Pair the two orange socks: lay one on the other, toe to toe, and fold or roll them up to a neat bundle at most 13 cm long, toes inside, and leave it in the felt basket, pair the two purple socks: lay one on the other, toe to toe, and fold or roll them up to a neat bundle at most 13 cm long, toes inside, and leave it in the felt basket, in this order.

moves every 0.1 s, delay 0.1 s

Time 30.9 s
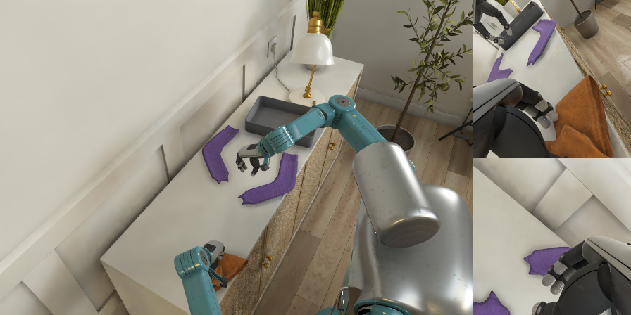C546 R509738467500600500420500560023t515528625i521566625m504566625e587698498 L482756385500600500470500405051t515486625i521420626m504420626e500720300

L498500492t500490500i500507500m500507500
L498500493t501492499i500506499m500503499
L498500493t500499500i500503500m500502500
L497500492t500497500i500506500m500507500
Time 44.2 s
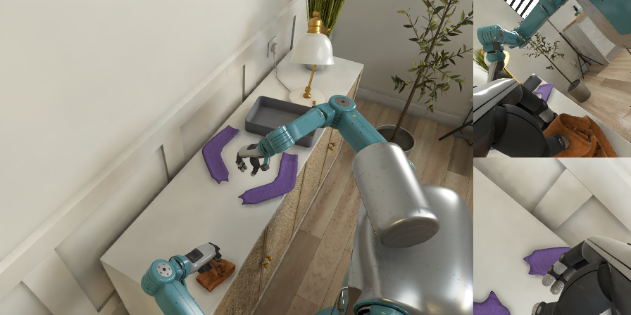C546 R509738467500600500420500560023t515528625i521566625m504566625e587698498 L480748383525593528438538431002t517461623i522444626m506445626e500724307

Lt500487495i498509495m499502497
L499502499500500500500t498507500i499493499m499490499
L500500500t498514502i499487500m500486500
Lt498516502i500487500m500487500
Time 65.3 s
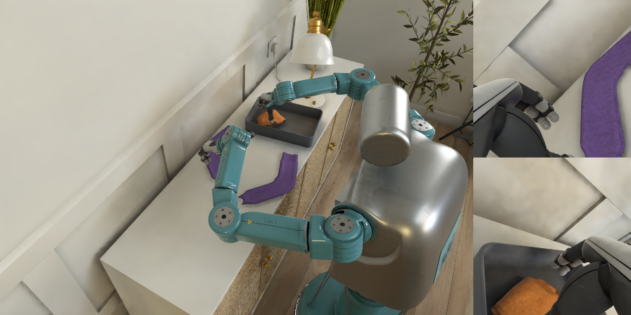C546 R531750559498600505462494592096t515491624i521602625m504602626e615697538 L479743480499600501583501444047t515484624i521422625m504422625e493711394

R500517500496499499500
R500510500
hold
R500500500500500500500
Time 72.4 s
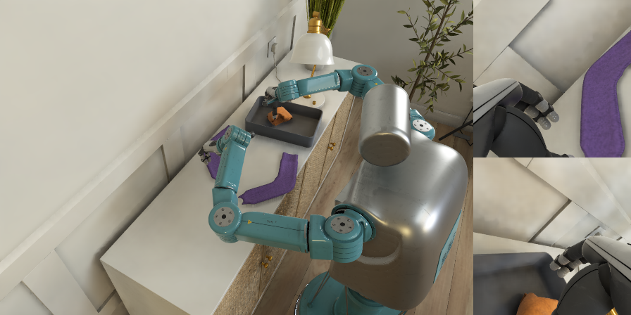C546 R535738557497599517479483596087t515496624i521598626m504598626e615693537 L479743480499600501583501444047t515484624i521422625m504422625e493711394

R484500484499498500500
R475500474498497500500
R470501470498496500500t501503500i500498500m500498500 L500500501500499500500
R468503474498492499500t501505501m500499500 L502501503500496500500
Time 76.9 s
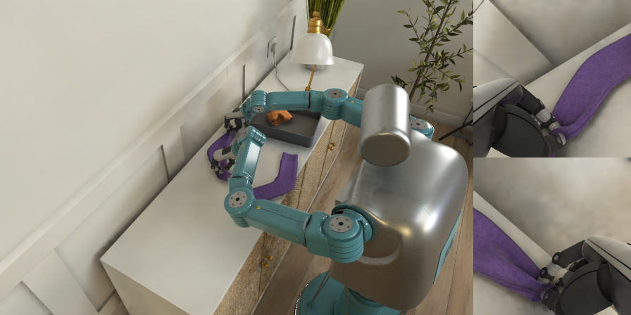C546 R496762546498600501416498555000t516546619i528552622m504554622e589707521 L487762489498600501599502488000t515457621i517443624m504446622e503719413

Ri493485493 Lt504473486i502523490
Rt506524487i498480490m501490496 Lm500507497
R501501500 L500500500t503472485m500507497
R505493498 L502492498500501500500i499524489m500508497
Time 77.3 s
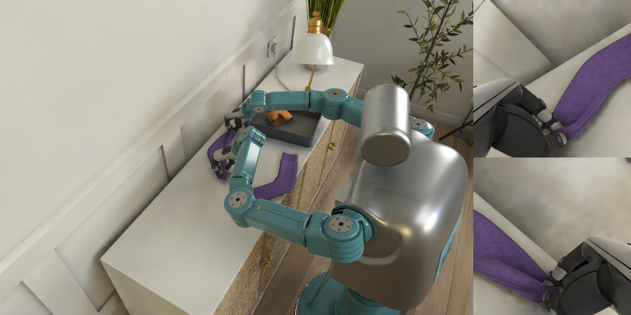C546 R496762545498600501416498554000t513546620i520554624m504555624e589707521 L487762489498600500599502488000t517457621i520444624m505447622e503719413

R509482495t506525487i498479490m500489495 L505481496500502499500t503471485
R512470491500499500500 L508469493500504499500t503471484
R515463489t506525486m500488494 L510463491499505499500t503470484i498525488m501508496
R516461489499500499500t506526486i497478489 L510462490499505499500
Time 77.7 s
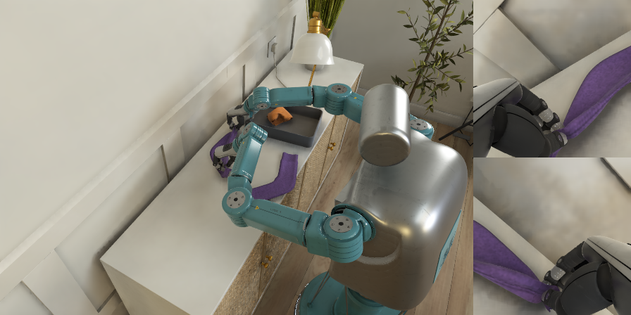C546 R499755543498600501416498554000t513546621i522553624m505555625e593703525 L489755488499600501599501484000t518457622i522444625m504449623e501717412

R515462489t506526485 L509464491500505499500e493481495
R513469490499499499500 L507469493500504500500t503469483m500508496e493478495
R510477493t506527485m500487494 L506477495e495478497
R505488497 L504488498499501499500i498526487e497486498
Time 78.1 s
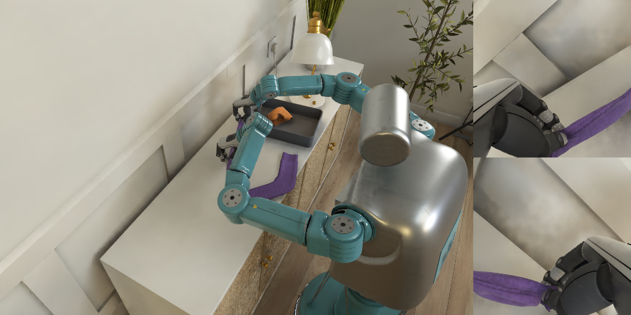C546 R505740538499600500416499554000t514546621i522553625m505555625e599695530 L492740484499600500597501478000t518457622i521444625m505449623e498709409

R501496499
Ri497478488 Lm500509496
hold
Lt502468482
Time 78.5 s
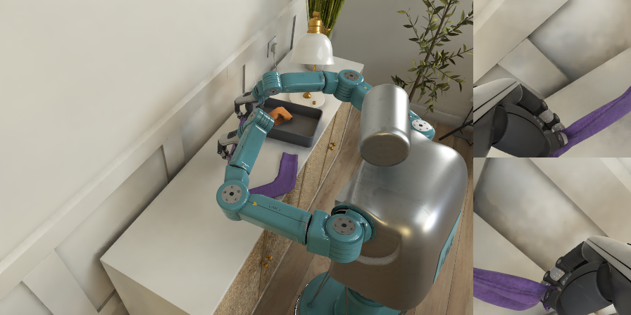C546 R506737538500600500415500553000t514546621i522553625m506555625e600694530 L493737483500600500597500477000t518457623i521445626m505449623e497706409

hold
hold
hold
Ri498477488
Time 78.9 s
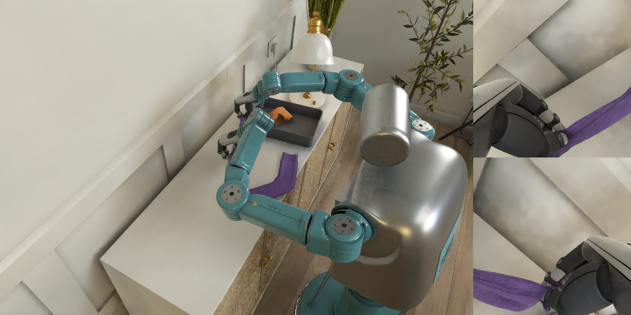C546 R506737538500600500415500553000t513546621i521553625m506555625e600694530 L493736483500600500597500477000t518457623i522445626m505449624e497706409

hold
Rm499486493
Rt506528484
hold
hold
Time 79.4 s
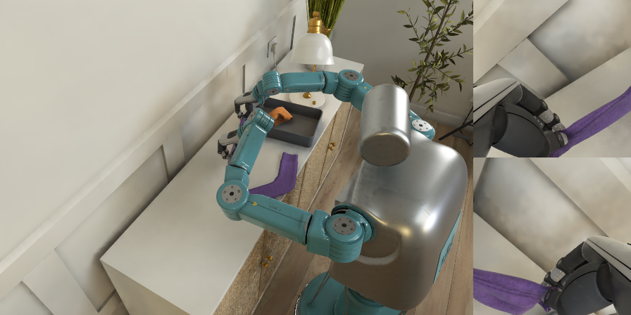C546 R506737538500600500415500553000t513546621i521553625m505554626e600694530 L493736483500600500597500477000t518457623i522445626m505449624e497706409

Ri498477488 B499500500
B490500500
B476500500
B465500500
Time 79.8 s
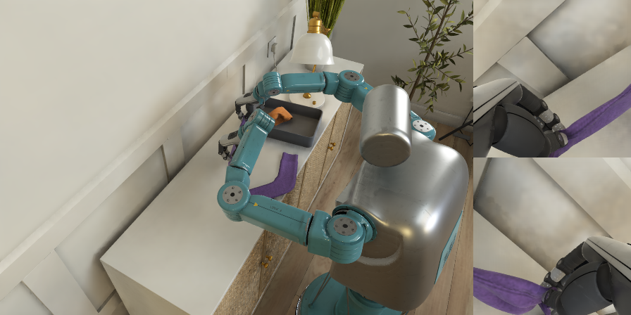C546 R507737537500600500415500553000t513546621i521552625m504554626e601694529 L494737482501600499597499477000t518457623i522445626m505449624e499706408

Rt507529484 B465500500
B476500500
L498502501500500500500
Rm501486492
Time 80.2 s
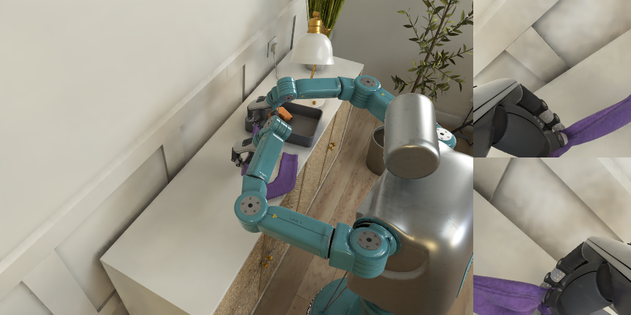C546 R519736527499600500415499553000t512546622i521552625m504554626e612694521 L506736473500600500597500477000t518457623i522445626m505449624e509706399

hold
hold
Rt506529483
hold
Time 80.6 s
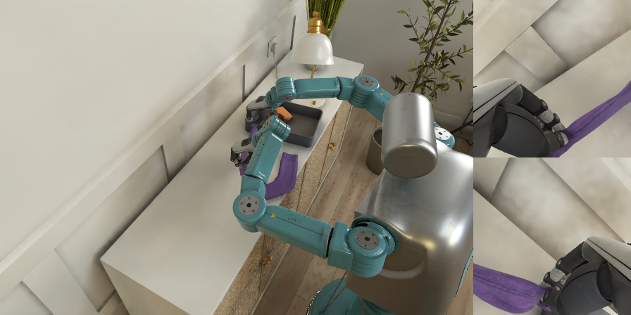C546 R518737528500600500415500553000t515546622i522552625m508555626e612694521 L505736473500600500597500477000t518457623i522445626m505449624e509706399

hold
hold
hold
hold
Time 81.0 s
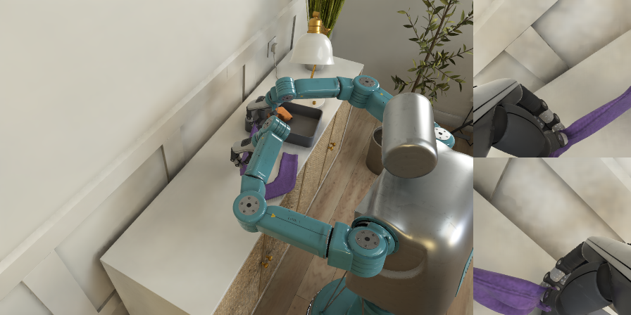C546 R518737528500600500415500553000t514546622i522552625m508555626e612694521 L505736473500600500597500477000t518457623i522445626m505449624e509706399

hold
hold
hold
hold
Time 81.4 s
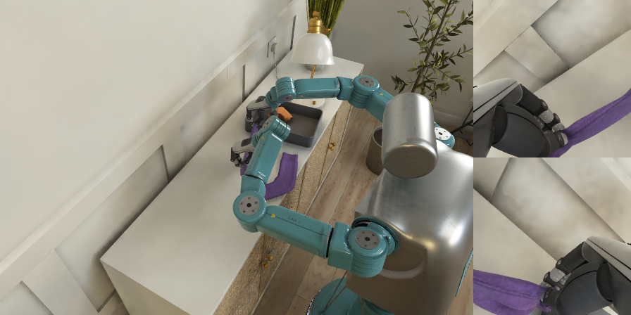C546 R518737528500600500415500553000t514546622i522552625m508555626e612694521 L505736473500600500597500477000t518457623i522445626m505449624e509706399

hold
hold
hold
hold
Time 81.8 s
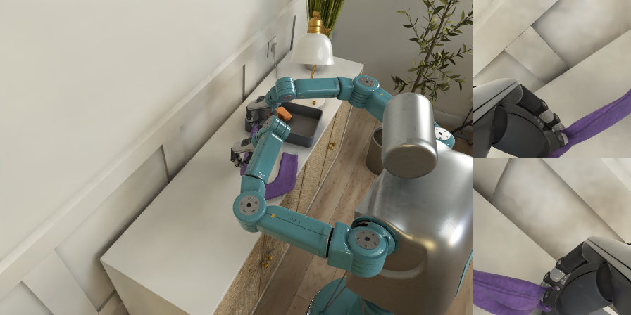C546 R518737528500600500415500553000t514546622i522552625m508555626e612694521 L505736473500600500597500477000t518457623i522445626m505449624e509706399

hold
R510500494 L505500495500503500500e496496493
R520500486 L511500489500507500500e493491486
R531500479 L517500484500511500500e490487479
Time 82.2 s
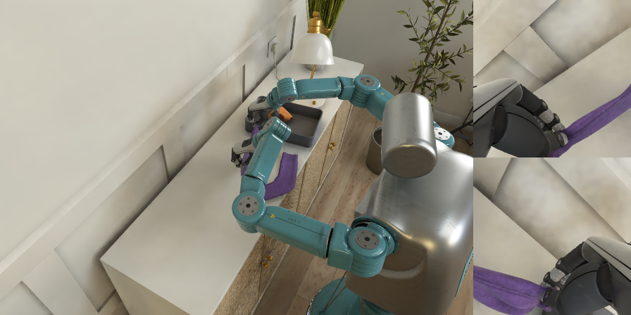C546 R520737526500600500415500553000t514546622i522552625m508555626e613694522 L506737472500600500597500474000t518457623i522445626m505449624e508705398

R537500474500499500500 L520501481500513500500e490489477
R541501472 L522501479500514500500
R541501472 L523501478500515499500
R542501471 L523501478500515499500
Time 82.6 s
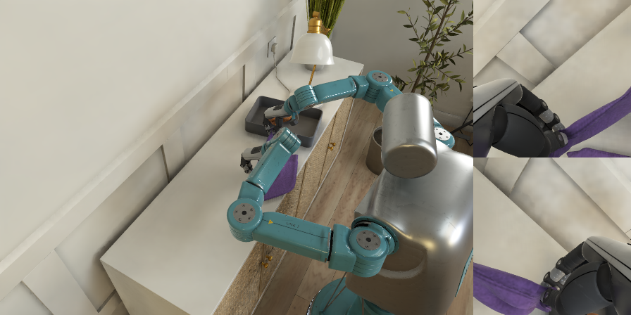C546 R536737515499600501415499553000t514546622i522552625m508555626e625693527 L514737464499600500590501456000t518457623i522445626m505449624e504701389

R542500471 L523501478499515500500
R542500471499499499500 L523501478499515500500
R542501471 L523501478500515499500
R541501471 L522501479500514499500t502468482e497499480
